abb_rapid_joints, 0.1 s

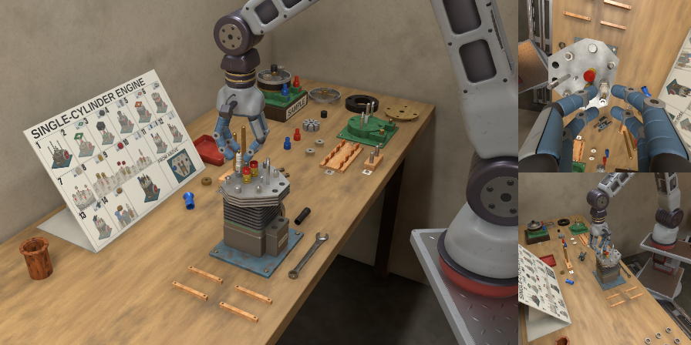R joints 27 19 107 0 53 -7, 737 -225 223, 0 0 -100, 94 -34 0, 18, tips 18 -17 146, 18 17 146, -18 16 147, -18 -17 146. Torso joints 399. Base. Camera 755 752 761, -5 -85 -52, -100 6 0
MoveAbsJ [26.8,19.3,107.2,0.5,53.5,-7.4], vmax, fine, tool0;
g_MoveTo 18.2;
Set_thumb [18.3,-16.9,146.1];
Set_index [18.4,17.3,146.5];
Set_middle [-18.4,16.5,146.7];
Set_ring [-18.4,-16.9,146.4];
Set_torso [398.8];
Set_base [0.0,0.0,0.0];

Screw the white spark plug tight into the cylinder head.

MoveAbsJ [26.7,19.3,107.2,0.1,53.5,-7.0], vmax, fine, tool0;
g_MoveTo 18.3;
Set_thumb [18.3,-16.7,146.1];
Set_index [18.4,17.3,146.1];
Set_middle [-18.4,16.9,146.9];
Set_ring [-18.4,-17.2,146.6];
